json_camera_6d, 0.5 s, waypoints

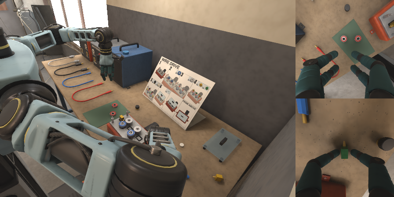R 22 304 628, -6 81 58, -53 47 -71, 22, tips 19 -18 131, 19 20 131, -19 66 131, -19 -66 131. L -220 -123 857, -6 81 59, 1 59 -81, 28, tips 19 22 131, 19 -22 131, -19 -21 131, -19 22 131. Base. Camera 1456, 6 -81 -58
{"right": {"position": [0.022, 0.304, 0.628], "rotation": [0.847, 0.353, -0.397, -0.528, 0.469, -0.708], "gripper": 0.022, "thumb": [0.019, -0.018, 0.131], "index": [0.019, 0.020, 0.131], "middle": [-0.019, 0.066, 0.131], "ring": [-0.019, -0.066, 0.131]}, "left": {"position": [-0.220, -0.123, 0.857], "rotation": [0.998, 0.041, 0.041, 0.009, 0.590, -0.807], "gripper": 0.028, "thumb": [0.019, 0.022, 0.131], "index": [0.019, -0.022, 0.131], "middle": [-0.019, -0.021, 0.131], "ring": [-0.019, 0.022, 0.131]}, "base": [0.000, 0.000, 0.000]}

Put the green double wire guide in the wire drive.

{"right": {"position": [0.022, 0.304, 0.628], "rotation": [0.847, 0.353, -0.397, -0.528, 0.469, -0.708], "gripper": 0.000, "thumb": [0.019, -0.007, 0.130], "index": [0.019, 0.011, 0.130], "middle": [-0.019, 0.066, 0.131], "ring": [-0.019, -0.066, 0.131]}, "left": {"position": [-0.220, -0.123, 0.857], "rotation": [0.998, 0.040, 0.040, 0.009, 0.589, -0.808], "gripper": 0.028, "thumb": [0.019, 0.022, 0.131], "index": [0.019, -0.023, 0.131], "middle": [-0.019, -0.021, 0.130], "ring": [-0.019, 0.021, 0.131]}, "base": [0.000, 0.000, 0.000]}
